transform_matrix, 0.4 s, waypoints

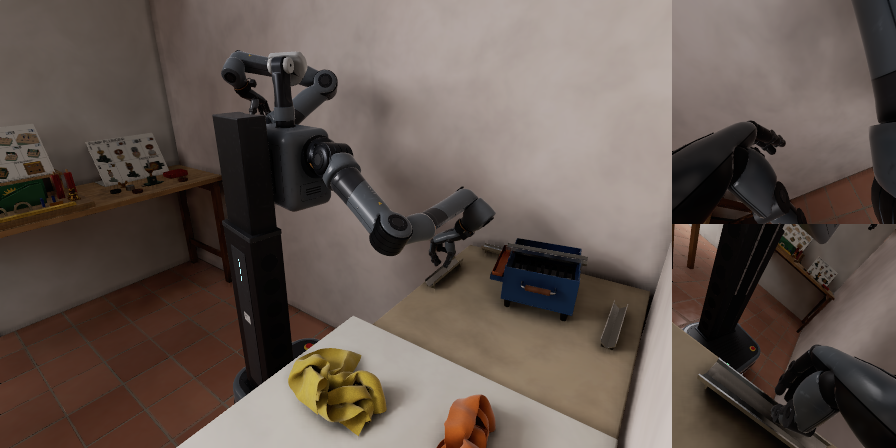R 371 -404 807, 1 1 -100, -19 98 1, 12, tips 17 32 123, 25 61 124, 6 62 125, -13 40 66. L 143 355 1238, 0 1 -100, -92 -38 0, 96, tips 17 13 122, 29 -106 123, 6 -107 125, -18 -107 121. Base. Camera -605 -1108 1424, 56 74 -37, 79 -62 -4
right matrix: -0.982 -0.189 0.007 0.371 -0.189 0.982 0.009 -0.404 -0.009 0.008 -1.000 0.807; gripper: 0.012; thumb: 0.017 0.032 0.123; index: 0.025 0.061 0.124; middle: 0.006 0.062 0.125; ring: -0.013 0.040 0.066
left matrix: 0.384 -0.923 -0.003 0.143 -0.923 -0.384 0.013 0.355 -0.013 -0.002 -1.000 1.238; gripper: 0.096; thumb: 0.017 0.013 0.122; index: 0.029 -0.106 0.123; middle: 0.006 -0.107 0.125; ring: -0.018 -0.107 0.121
base: 0.000 0.000 0.000

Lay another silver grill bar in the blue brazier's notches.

right matrix: -0.982 -0.188 0.009 0.371 -0.188 0.982 0.007 -0.404 -0.010 0.005 -1.000 0.793; thumb: 0.017 0.033 0.123; index: 0.025 0.060 0.124
left matrix: 0.384 -0.923 -0.003 0.142 -0.923 -0.384 0.013 0.355 -0.013 -0.002 -1.000 1.238
